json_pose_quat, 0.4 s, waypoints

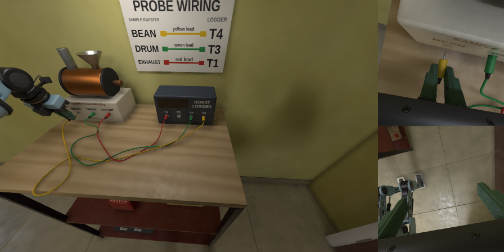R 278 -439 191, 0 0 -100, 0 -100 0, 110. L 633 562 58, 38 0 -93, 1 -100 0, 12. Base. Head 4 40. Camera 223 6 389, 76 6 -65, 7 -100 0
{"right": {"position": [0.278, -0.439, 0.191], "rotation": [0.000, -1.000, 0.000, 0.000], "gripper": 0.110}, "left": {"position": [0.633, 0.562, 0.058], "rotation": [0.000, 0.981, 0.008, 0.192], "gripper": 0.012}, "base": [0.000, 0.000, 0.000], "head": [0.073, 0.707]}

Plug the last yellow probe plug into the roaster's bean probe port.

{"left": {"position": [0.639, 0.562, 0.059], "rotation": [0.000, 0.981, 0.007, 0.192], "gripper": 0.000}}
